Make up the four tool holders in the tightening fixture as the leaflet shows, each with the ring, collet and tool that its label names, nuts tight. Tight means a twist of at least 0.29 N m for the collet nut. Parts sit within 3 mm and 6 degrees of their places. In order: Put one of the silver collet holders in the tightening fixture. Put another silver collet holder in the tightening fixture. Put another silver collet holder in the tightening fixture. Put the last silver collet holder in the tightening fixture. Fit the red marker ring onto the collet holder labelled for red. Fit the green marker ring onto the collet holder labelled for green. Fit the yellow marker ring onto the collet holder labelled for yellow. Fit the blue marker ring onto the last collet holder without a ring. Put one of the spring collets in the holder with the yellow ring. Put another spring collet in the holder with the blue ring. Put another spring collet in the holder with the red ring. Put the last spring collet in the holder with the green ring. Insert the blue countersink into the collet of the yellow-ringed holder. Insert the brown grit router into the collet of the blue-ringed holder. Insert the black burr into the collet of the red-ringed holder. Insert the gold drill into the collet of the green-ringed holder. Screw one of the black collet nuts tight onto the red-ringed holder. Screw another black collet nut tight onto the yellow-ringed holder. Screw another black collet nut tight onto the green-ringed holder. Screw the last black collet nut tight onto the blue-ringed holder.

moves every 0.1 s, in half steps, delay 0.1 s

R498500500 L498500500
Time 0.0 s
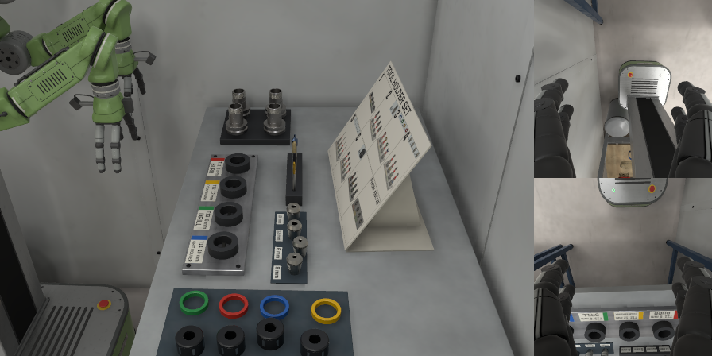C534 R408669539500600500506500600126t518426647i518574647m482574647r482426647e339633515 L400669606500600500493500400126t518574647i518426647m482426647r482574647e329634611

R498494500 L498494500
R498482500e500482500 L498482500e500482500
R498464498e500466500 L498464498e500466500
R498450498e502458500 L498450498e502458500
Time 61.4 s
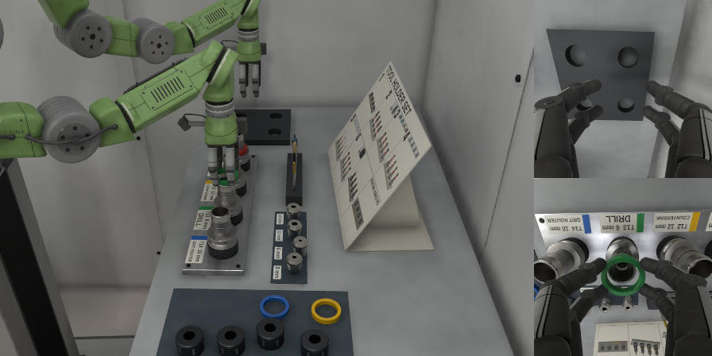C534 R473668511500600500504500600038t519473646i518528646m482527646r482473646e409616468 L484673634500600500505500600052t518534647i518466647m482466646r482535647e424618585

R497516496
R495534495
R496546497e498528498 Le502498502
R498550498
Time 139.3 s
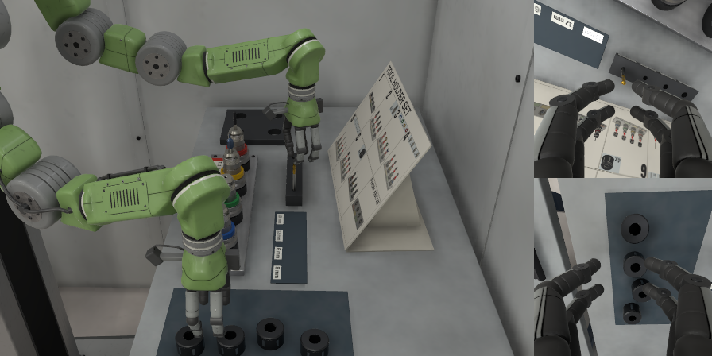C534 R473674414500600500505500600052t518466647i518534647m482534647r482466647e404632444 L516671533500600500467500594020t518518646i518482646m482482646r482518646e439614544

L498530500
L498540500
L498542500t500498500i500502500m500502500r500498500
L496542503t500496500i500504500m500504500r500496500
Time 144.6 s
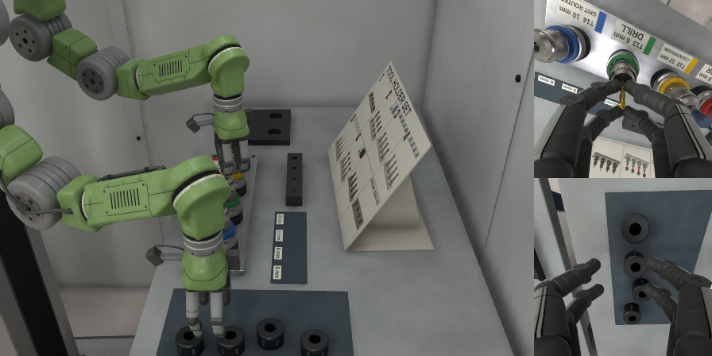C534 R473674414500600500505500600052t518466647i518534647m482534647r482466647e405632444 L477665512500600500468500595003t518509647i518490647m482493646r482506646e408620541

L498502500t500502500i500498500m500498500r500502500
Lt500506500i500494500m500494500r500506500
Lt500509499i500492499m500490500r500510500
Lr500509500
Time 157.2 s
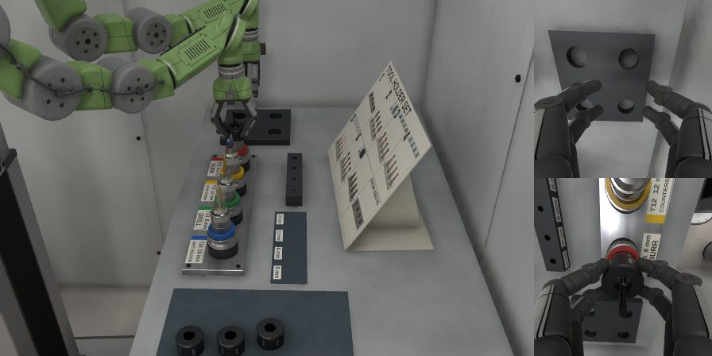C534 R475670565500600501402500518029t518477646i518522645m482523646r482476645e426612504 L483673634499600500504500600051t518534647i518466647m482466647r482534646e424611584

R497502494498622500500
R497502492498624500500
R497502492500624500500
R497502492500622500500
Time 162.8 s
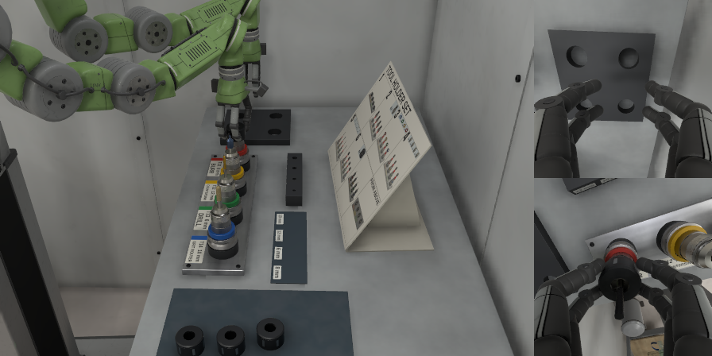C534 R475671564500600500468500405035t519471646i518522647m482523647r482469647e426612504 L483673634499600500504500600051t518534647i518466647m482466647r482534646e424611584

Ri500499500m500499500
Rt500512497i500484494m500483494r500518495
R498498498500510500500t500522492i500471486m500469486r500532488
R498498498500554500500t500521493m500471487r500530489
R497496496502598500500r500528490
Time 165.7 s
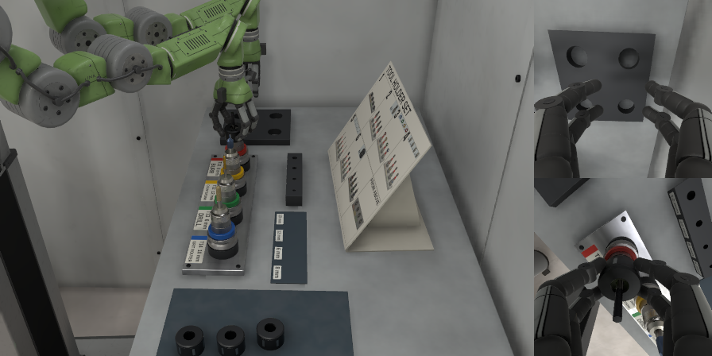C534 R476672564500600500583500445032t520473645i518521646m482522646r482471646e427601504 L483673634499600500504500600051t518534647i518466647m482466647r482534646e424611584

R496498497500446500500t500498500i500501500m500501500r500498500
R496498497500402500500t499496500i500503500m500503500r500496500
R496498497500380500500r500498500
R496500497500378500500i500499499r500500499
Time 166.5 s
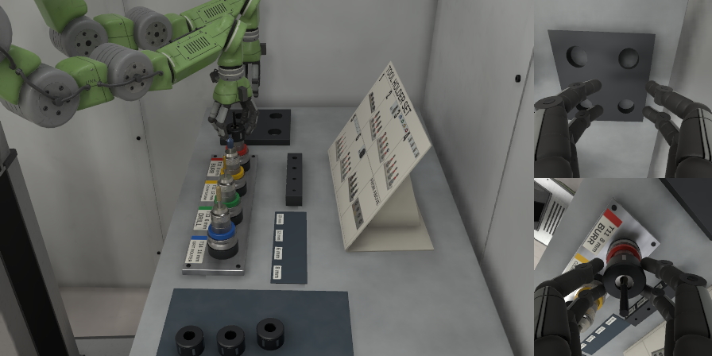C534 R475672564500600500571500570042t519471646i518528647m482526647r482470646e426605504 L483673634499600500504500600051t518534647i518466647m482466647r482534646e424611584

R497498496500378500500i500493498
R497498496500378500500
R497498494500378498500i500494499
R497498496500378498500
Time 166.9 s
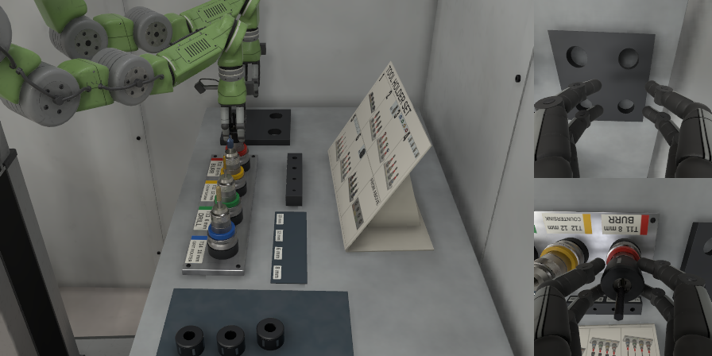C534 R475672564500600500490500599037t519472646i518525645m482526646r482470646e426607504 L483673634499600500504500600051t518534647i518466647m482466647r482534646e424611584

R497498496498378500500
R499496496500378500500m500498500
R499498496500378500500
R497500494500378500500
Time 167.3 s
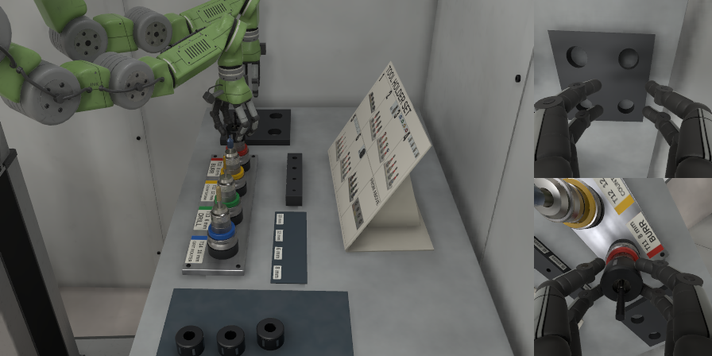C534 R475672564500600500416500554035t519472646i518522645m482526646r482470646e426609504 L483673634499600500504500600051t518534647i518466647m482466647r482534646e424611584

R497496496500378500500i500499500
R497498496500378498500
R500498498500378498500i500501501
R498498498500380500500t499501501i500499501m500499500
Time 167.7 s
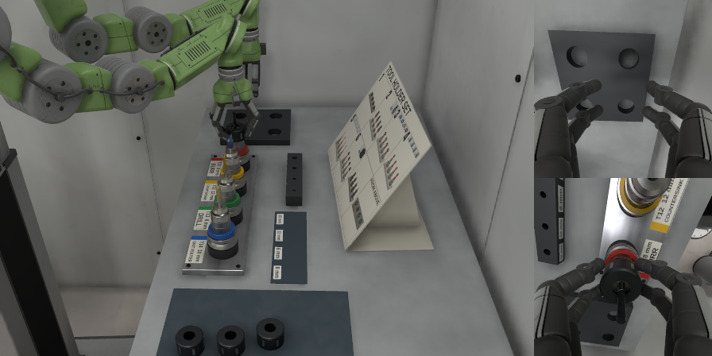C534 R475672564500600500405500469034t519472646i518521645m482525646r482469646e426611504 L483673634499600500504500600051t518534647i518466647m482466647r482534646e424611584

R498496498500378500500t499503501i500497501m500501500r500500501
R497498496500390500500t499503501r500500501
R497498496500432500500t500499500i500499500
Rt500510497i500486495m500484496r500518495
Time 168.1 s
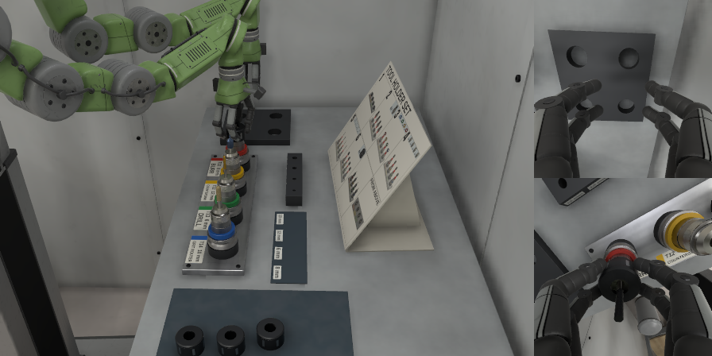C534 R476672564500600499457500410030t519474647i518520646m482526646r482468647e426613504 L483673634499600500504500600051t518534647i518466647m482466647r482534646e424611584

R494498499502496500500t500521493i500472487m500469488r500534488
Rt500529488i500463479m500462481r500542481e503508504
hold
Rt499524489
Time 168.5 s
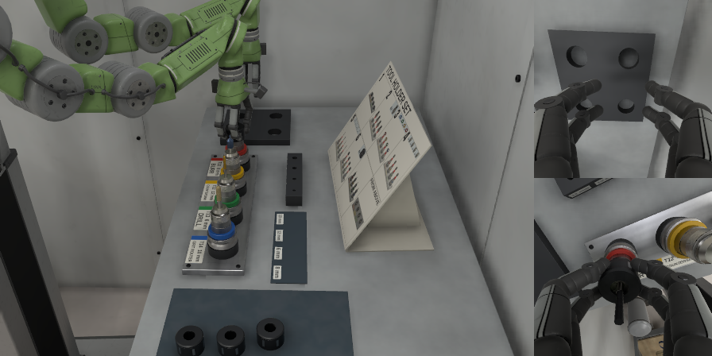C534 R475672564500600500462500408022t520478645i518516645m482521645r482471646e426614504 L483673634499600500504500600051t518534647i518466647m482466647r482534646e424611584

Rt498522490i500466481r500540482
R498496498500516500500
R498496498500560500500
R496496499500600500500i500467482r500539483e502496502
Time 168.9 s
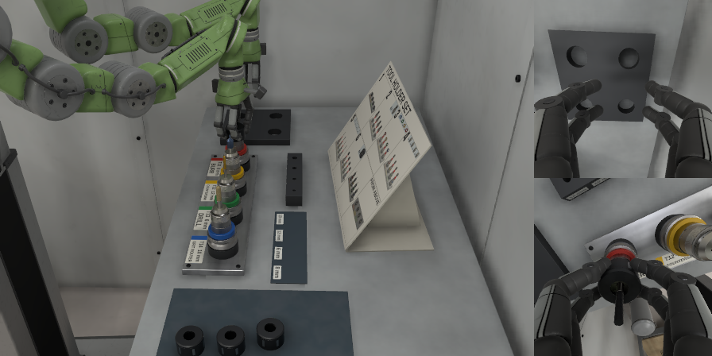C534 R475672564500600500453500412021t520479645i518516645m482521645r482471646e426614504 L483673634499600500504500600051t518534647i518466647m482466647r482534646e424611584

R496496499500618500500t498520491i500469483m500467483r500537483
R498496498500622498500t498522490i500467481m500465482r500540482
R500496498500622498500
R500496498500622498500m501465482
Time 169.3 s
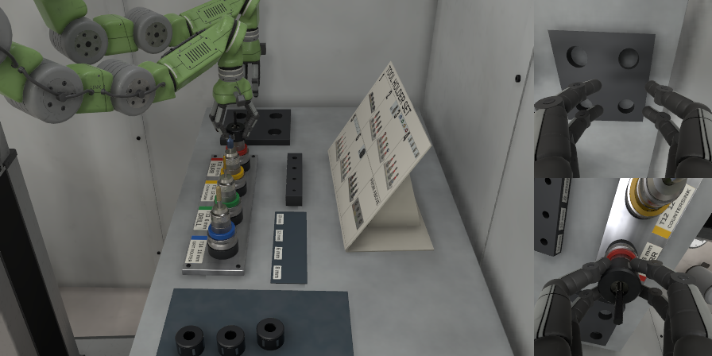C534 R475672564500600500403500477021t520479645i518516645m482521645r482471646e426613504 L483673634499600500504500600051t518534647i518466647m482466647r482534646e424612584

R501496496500624500500m501465482r501539482
R501496496500624500500
R501496494500622498500
R501496494500622498500
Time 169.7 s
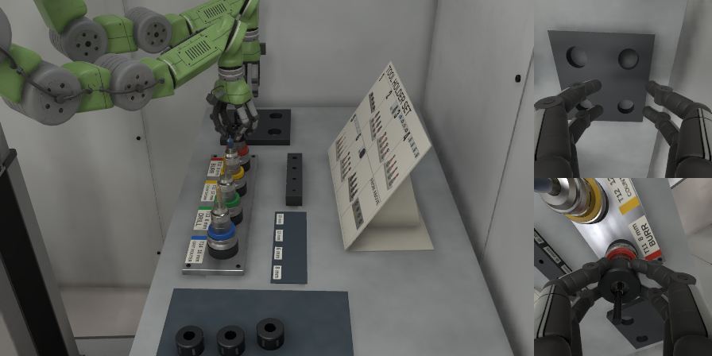C534 R475672565499600501421499562021t520479645i518516645m482521645r482471646e426610504 L483673634499600500504500600051t518534647i518466647m482466647r482534646e424611584

R501496492498622498500
R501496492498622500500
R501496490498622500500
R501498490498622498500i501467482m501465482r501540482
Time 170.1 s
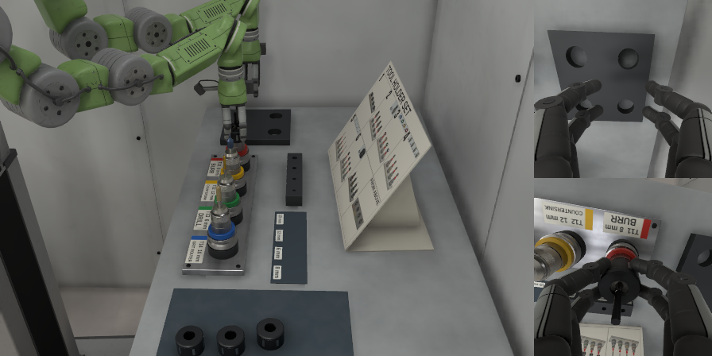C534 R475672565500600501509499600021t520479645i518516645m482521645r482471646e426606504 L483673634499600500504500600051t518534647i518466647m482466647r482534646e424612584

R499498490496622499500i501467482m501465482r501540481
R498498488496622501500i501467482m501465481r501540481
R496498488498622500500i501467482m501465481r501540481
R496498488498622500500i501467482m501465481r501540481
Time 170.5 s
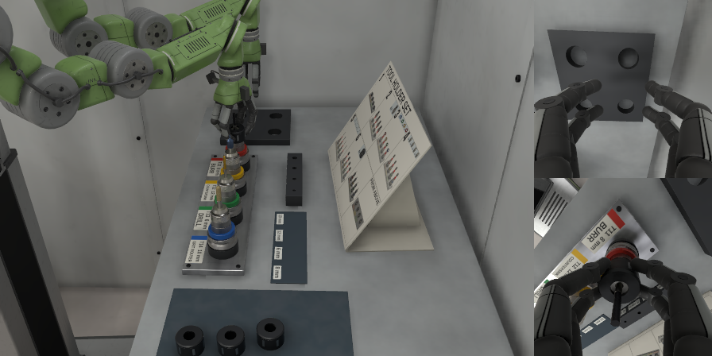C534 R476672565500600501577499564022t520479645i518516645m482521645r482471646e426604504 L483673634499600500504500600051t518534647i518466647m482466647r482534646e424612584

R495498491498622502500i501467482m501465481r501540481
R493498491498622502500i501467482m501465481r502540481
R493498491496622503500i502467482m502465481r502540481
R493498493496610503500t499514495i501478490m501475490r501528490
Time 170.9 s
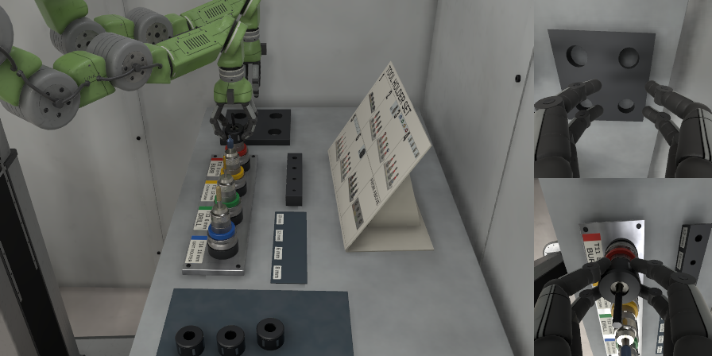C534 R476672565501600501595499470021t520479645i518516645m482521645r482471646e427598504 L483673634499600500504500600051t518534647i518466647m482466647r482534646e424612584

R493498493498572502500t500503499i500494498m500494498r500507498
R493498493498536502500t500499500i500501500m500501500r500499500
R493498495t500499500i500501500m500501500r500499500
R493498495498488500500t499499500i500501500m500501500r500498500
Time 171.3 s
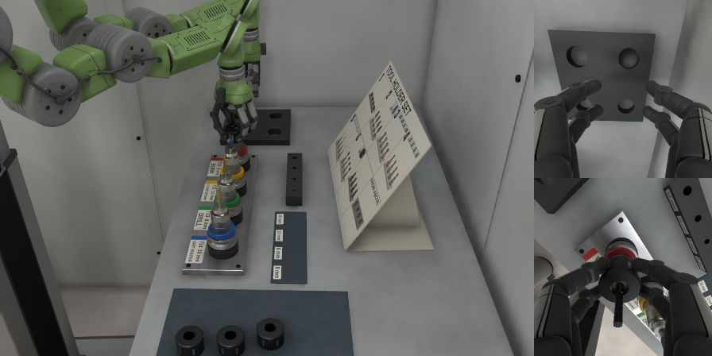C534 R476672565500600500579500439026t521477645i518519645m482523646r482470647e427596504 L483673634499600500504500600051t518534647i518466647m482466647r482534646e424612584

R493500495500440500500t499498500i500501500m500501500r500498500
R495500495500398500500t499494500i500507500m500506500r500495500
R495500495498378500500t498492500i500512500m500507500r500496500
R497500494498376500500t498493501i500512500r500499500
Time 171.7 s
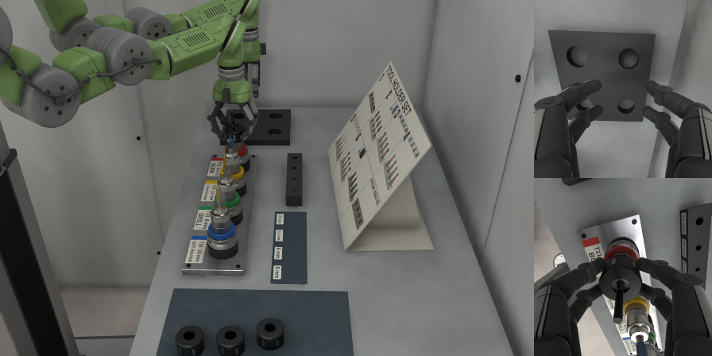C534 R475672565501600500599499484037t520472646i518525646m482527646r482466647e427597504 L483673634499600500504500600051t518534647i518466647m482466647r482534646e424612584

R497500496500378500500t499497501i500508500r500502500
R497498496500378500500t500500501i500502501r500504500
R497498496500378500500i500498500r500503500
R497498496500378500500t500501500i500497500
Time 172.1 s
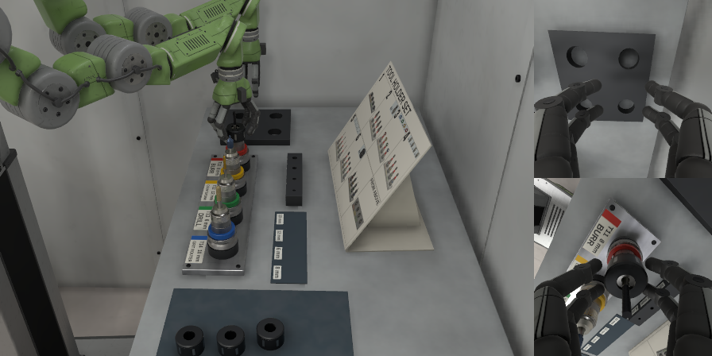C534 R475672564501600500574500567050t518468647i518534646m482531646r482467647e426601504 L483673634499600500504500600051t518534647i518466647m482466647r482534646e424612584

R497500496500378500500m500500501
R498498498500378500500
R498498498500378500500
R498498498500378500500
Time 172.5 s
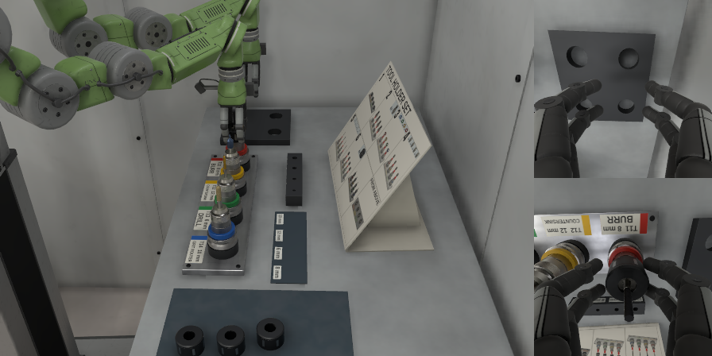C534 R475672564500600500494500600048t518469647i518532646m482532647r482468647e426604504 L483673634499600500504500600051t518534647i518466647m482466647r482534646e424612584

R496498497500378500500
R496498497500380498500
R497498496500380498500
R497498496500378500500
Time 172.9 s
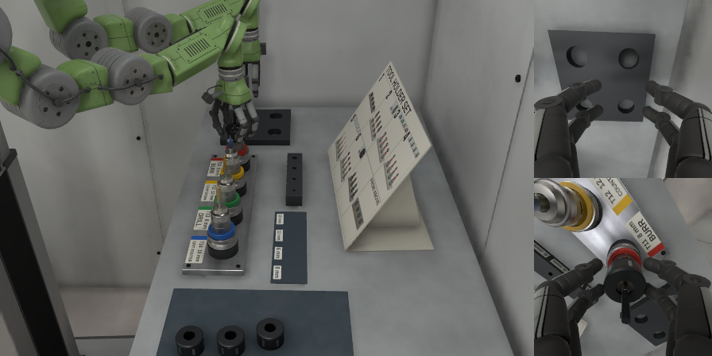C534 R475672564500600500419500558047t518469647i518532646m482532647r482468647e426607504 L483673634499600500504500600051t518534647i518466647m482466647r482534646e424611584

R498498498500378500500
R498498498500378500500
R498498498500378498500
R498498498500378498500t500504500i500497500m500495500r500504500
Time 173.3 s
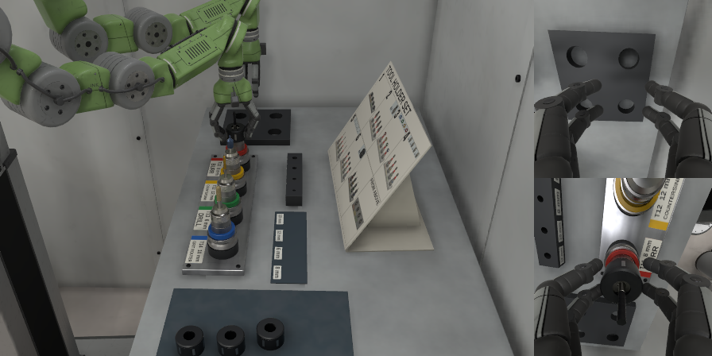C534 R475672564500600500404500473047t518469647i518532646m482532647r482468647e426609504 L483673634499600500504500600051t518534647i518466647m482466647r482534646e424612584

R496498497500378500500t500505500i500495500m500494500r500505500
R497498496500394500500t500505500m500494500r500501500
R497500496500438500500t500505500i500495500m500494500r500499500
R497498496500478500500t500499500i500496501m500494500
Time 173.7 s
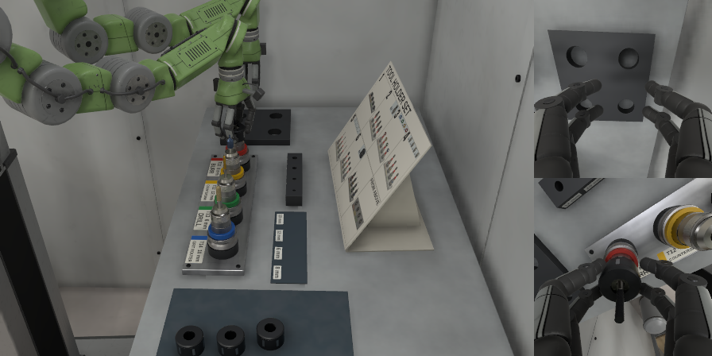C534 R475672564500600500452500412039t519473647i518528646m482526647r482469647e426611504 L483673634499600500504500600051t518534647i518466647m482466647r482534646e424611584

R496498497t500499500i500496501m500494500
Ri500495500m500499500
Ri500494500
R498498498500502500500i500494500
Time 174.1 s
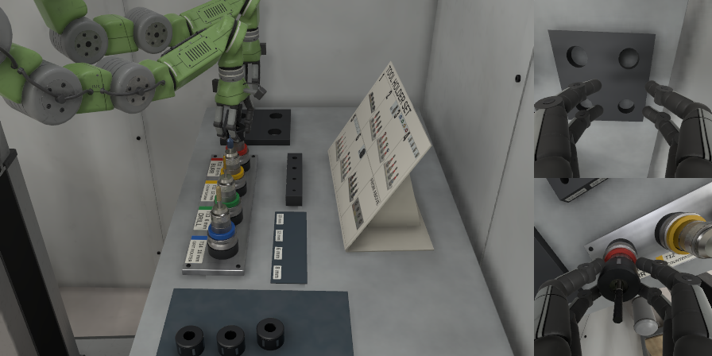C534 R475672564500600500455500410035t519471647i518523647m482522647r482468647e426611504 L483673634499600500504500600051t518534647i518466647m482466647r482534646e424612584

R498498498500532500500i500494500
R497498496500574500500t500503499i500496498m500495498r500504499
R496498497500600500500t500515495i500482492m500479492r500520494
R496498499502608498500t500524491i500469483m500465483r500535487
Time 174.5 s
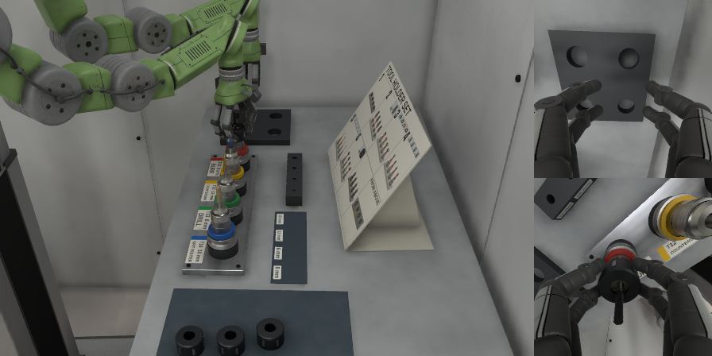C534 R475672564500600500421500438026t519474646i518517646m482522647r482469646e426610504 L483673634499600500504500600051t518534647i518466647m482466647r482534646e424612584

R498496498502608498500t500527488i500464478m500459477r500542481
R500496498500608500500t499525490i500465480r500541482
R502496498500608500500m500459478
R501494496500608500500i500465480m500460479
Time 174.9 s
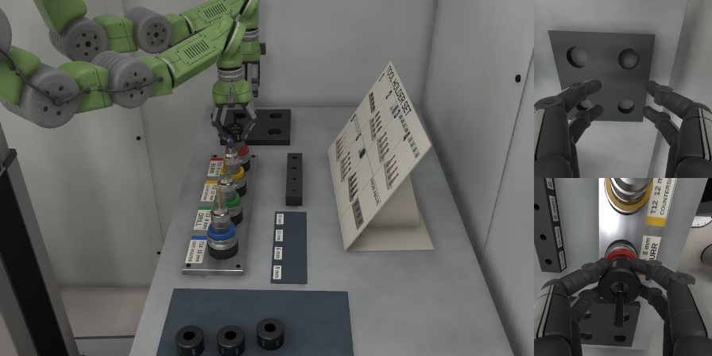C534 R475672564500600500400500503022t519478645i518515645m482522646r482471646e426609504 L483673634499600500504500600051t518534647i518466647m482466647r482534646e424611584

R501496496500608500500t499523490
R501496496500608500500
R501496494500608498500
R501496494498608498500e503488504
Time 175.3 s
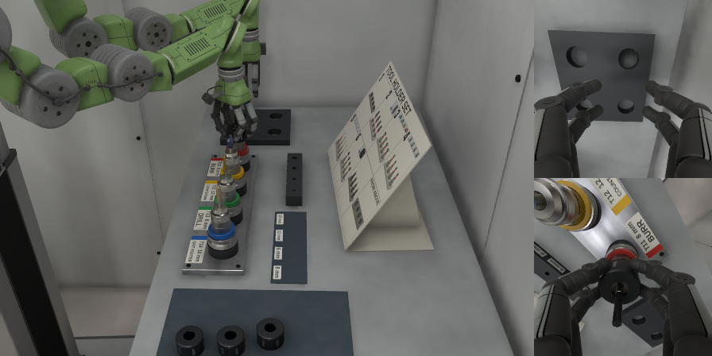C534 R475672565499600501431499573022t519478645i518515645m482522646r482471646e426605504 L483673634499600500504500600051t518534647i518466647m482466647r482534646e424611584

R501496494498608498500
R501496492498608500500
R501496490498608500500
R501496490498608498500e502498502 Le503498504
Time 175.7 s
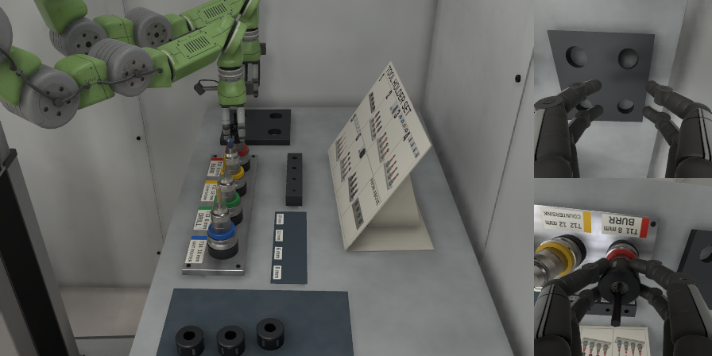C534 R475672565499600501503499600022t519478645i518515645m482522646r482471646e426603504 L483673634499600500504500600051t518534647i518466647m482466647r482534646e424612584

R501496490498598498500i500466481e503500504
R499498490498584498500e503494506
R499498490496576501500e505494505
R497498490496574501500e505498505
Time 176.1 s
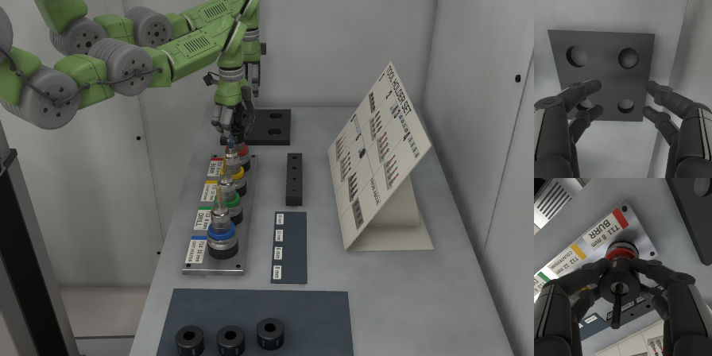C534 R475672565500600502565499576022t519478645i518516645m482522646r482471646e426602504 L483673634499600500504500600051t518534647i518466647m482466647r482534646e424611584

R497498490496574501500e503494506
R497498490496572501500e503488506
R494498489498572500500e505496505
R494498489498572500500e503498506
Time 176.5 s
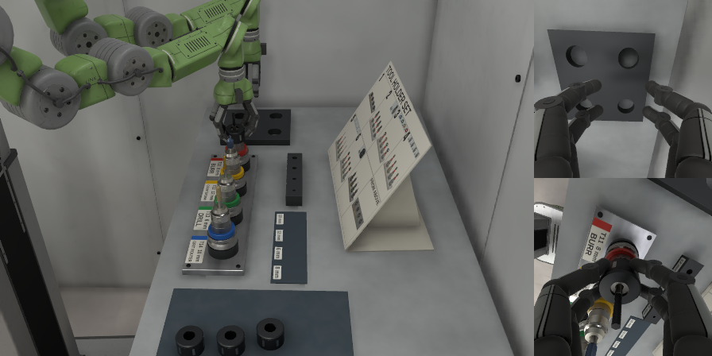C534 R476672565500600501595499532022t519478645i518515645m482522646r482471646e426602504 L483673634499600500504500600051t518534647i518466647m482466647r482534646e424611584

R495498491496572503500e505492507
R493498491496572503500e507492509
R493498491498574502500e505498505
R493498493498574500500e503496506
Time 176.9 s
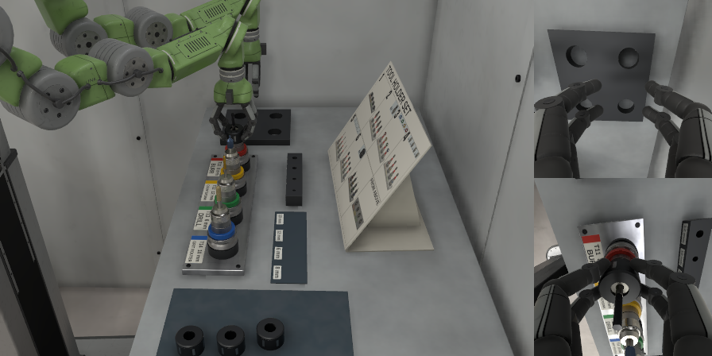C534 R476672565501600501598500479021t519478645i518516645m482522646r482471646e426602504 L483673634499600500504500600051t518534647i518466647m482466647r482534646e424611584

R493498493498572502500e505492507
R491496493498572502500t499522491m501459478r501540482e505492507
R491498495498562502500t499523490i500466480e505496507
R491498495498542502500e505500507
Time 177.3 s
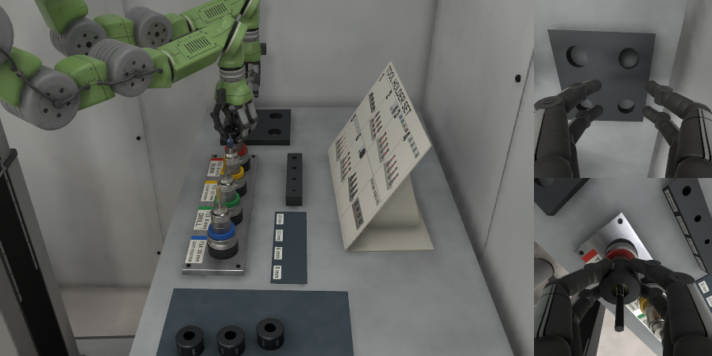C534 R476672565501600501575500434016t520482644i518514645m482523647r482471646e426602503 L483673634499600500504500600051t518534647i518466647m482466647r482534646e423611584

R496496497500488500500e504494503
hold
Rt498518491
hold
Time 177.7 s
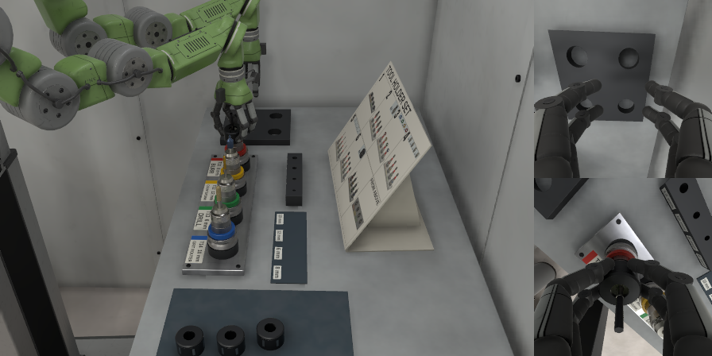C534 R476672565501600501576500435014t520483644i518513644m482523647r482470646e426602504 L483673634499600500504500600051t518534647i518466647m482466647r482534646e423611584

hold
R496496497t499517492i500470482m500460479r500540483
R495494495499500504500t499507497i500483491m500473488r500529490
Rt499493501i500506500m500496497r500509498
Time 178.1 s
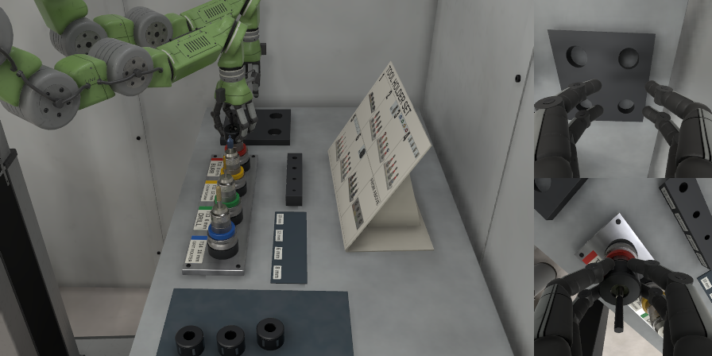C534 R476672565501600501576500435014t520483644i518513644m482523647r482470646e426602504 L483673634499600500504500600051t518534647i518466647m482466647r482534646e424611584

R496490497500498502500t499491503i500512502m500502500r500505500
R496472497t499486503i500520503m500509500r500499500
R495450495t498484502i500522502m500511500r500496500e502486502
R497424494t498487501i500517500e502482502
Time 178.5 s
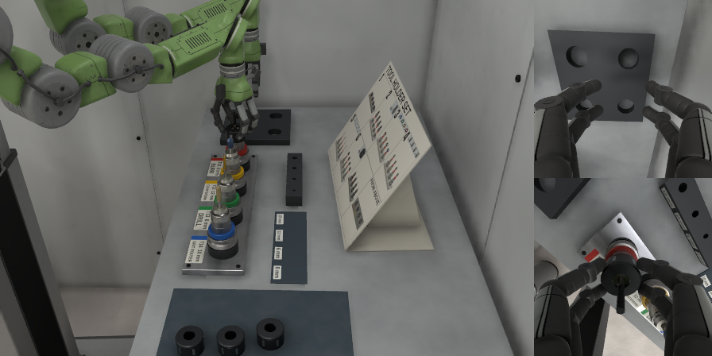C534 R476669565500600501576501435041t519471647i518527647m482528647r482470647e427601504 L483673634499600500504500600051t518534647i518466647m482466647r482534646e423611584

R497408496t499496500i500505500m500504500r500497500e505470505
R501410496500498500500t500502500i500498500
R506426485498494500500m500499500
R519454459498482500500
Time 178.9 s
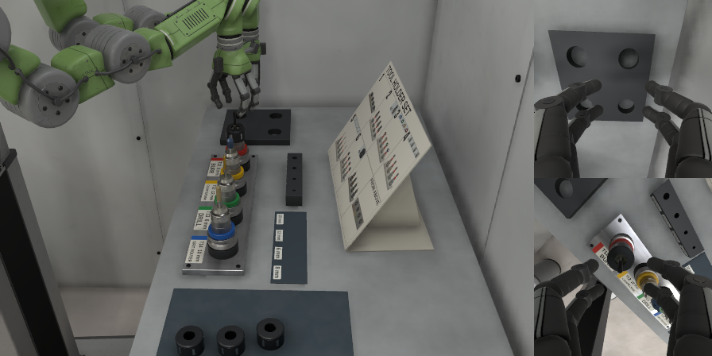C534 R476651564500600501576500436056t518464647i518536647m482535647r482466647e427596504 L483673634499600500504500600051t518534647i518466647m482466647r482534646e424611584

R535478431500470500500
R546504403500458502500
R551518386498452500500
R551530380498448500500
